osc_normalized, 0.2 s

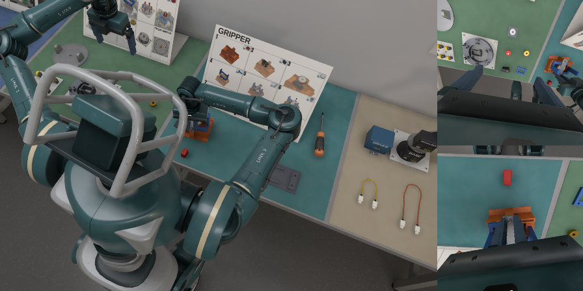R 386 15 69, 0 0 -100, -27 96 0, 15. L 444 302 282, -1 0 -100, 1 -100 0, 110. Base. Camera -153 -279 1040, 46 16 -87, 40 -92 4

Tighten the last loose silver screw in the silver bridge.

[-0.001, -0.001, 0.000, 0.000, 0.000, 0.710, 0.73, 0.000, 0.000, 0.000, 0.000, 0.000, 0.000, -1.00, 0.000, 0.000, 0.000]
